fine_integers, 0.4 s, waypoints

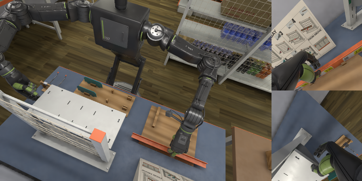R 547 -206 991, 1 92 -39, 4 -39 -92, 30, tips 15 24 124, 23 69 126, 6 69 126, -10 40 66, -22 40 59. L 485 505 884, -1 0 -100, -100 -1 1, 9, tips 16 -37 123, 23 -61 125, 6 -61 124, -10 -40 65, -21 -39 58. Base. Camera 734 313 1632, -55 -11 -83, -36 93 11
54681,-20594,99084,-19689,-389,-360,3014,1501,2411,12427,2332,6918,12587,586,6933,12561,-973,3983,6605,-2174,3951,5931,48455,50531,88416,22278,-22033,-70,917,1551,-3686,12278,2322,-6096,12503,607,-6110,12430,-956,-4018,6475,-2136,-3936,5826,0,0,0

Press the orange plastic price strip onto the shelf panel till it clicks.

54672,-20615,99088,-19682,-389,-361,3036,1519,2420,12429,2313,6936,12585,582,7024,12564,-976,3975,6606,-2130,3948,5870,48646,50554,85766,22289,-22033,-76,1620,1512,-3149,12425,2370,-6210,12567,601,-6327,12511,-956,-4018,6575,-2136,-3936,5926,-2,2,1
